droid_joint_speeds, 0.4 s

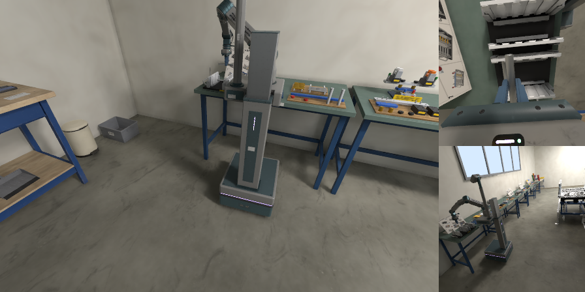R joints -81 49 -55 98 46 59 105, 441 372 189, 0 -1 -100, -100 9 0, 15. Torso joints 610. Base. Camera -1295 -133 569, 78 26 -57, 31 -95 0

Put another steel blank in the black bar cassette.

[0.07, 0.22, 0.19, -0.10, 0.14, -0.15, 0.03, 1.00, 0.000, 0.000, 0.000, 0.000]
